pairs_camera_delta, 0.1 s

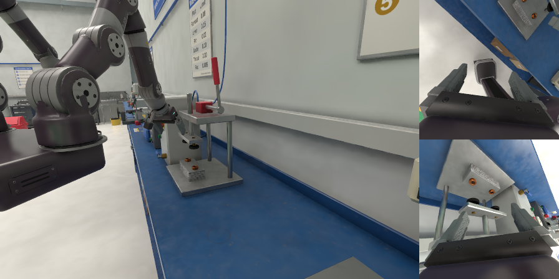R -161 -38 921, 20 61 77, -96 -4 29, 94. L -560 -138 909, 37 89 28, 75 -10 -65, 94. Camera 465, -4 -97 -25

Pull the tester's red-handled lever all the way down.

R: position x=+13 y=-23 z=-14 rotation rx=+4.8 ry=+2.1 rz=-1.0 | L: position x=+0 y=+0 z=+0
